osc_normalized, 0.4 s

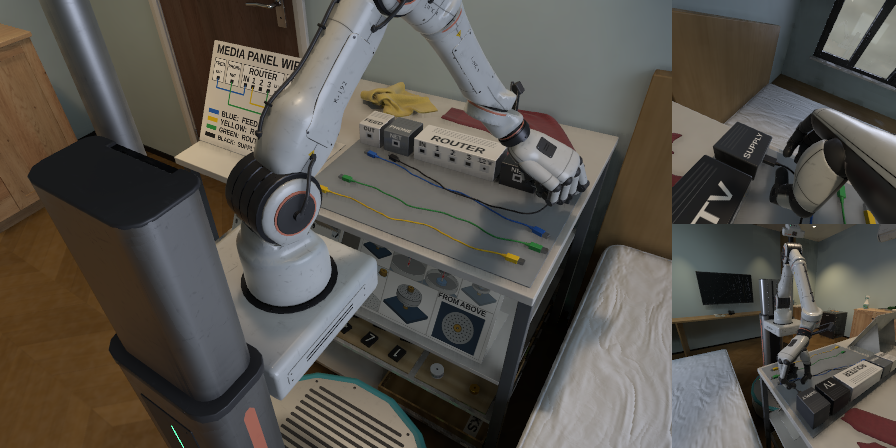R 651 -282 56, 30 0 -95, 0 -100 0, 9, tips 24 45 155, 25 90 157, 9 62 105, -14 57 94, -30 56 85. Base. Camera -374 -469 797, 59 48 -65, 58 -81 -8

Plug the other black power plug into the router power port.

[-0.048, 0.400, 0.136, 0.000, 0.071, 0.098, 0.86, 0.000, 0.000, 0.000, 0.000, 0.000, 0.000, 0.000, 0.000, 0.000, 0.000, 0.000, 0.000, 0.000, 0.000, 0.000, 0.000, 0.000, 0.000]
